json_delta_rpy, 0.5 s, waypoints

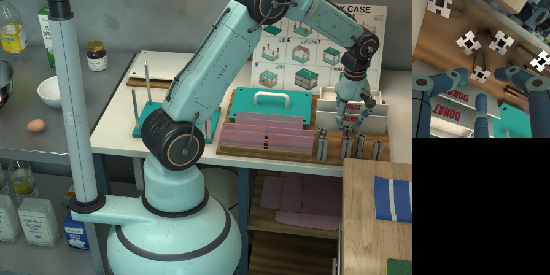R 321 -424 106, 0 1 -100, 1 100 1, 40, tips 0 -28 146, 24 14 147, -24 14 147. Base. Camera -1046 -285 1088, 77 16 -61, 17 -98 -3

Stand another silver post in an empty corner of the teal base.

{"arm": {"position": {"x": -0.2, "y": -0.4, "z": -27.2}, "rotation": {"roll": -0.3, "pitch": 0.0, "yaw": -0.2}, "thumb": {"thumb_x": 0.0, "thumb_y": -0.6, "thumb_z": 0.1}, "index": {"index_x": 0.2, "index_y": 0.3, "index_z": -0.8}, "middle": {"middle_x": 0.6, "middle_y": -0.2, "middle_z": -0.5}}, "base": {"forward": -0.1, "left": 0.0, "turn_left": 0.0}}
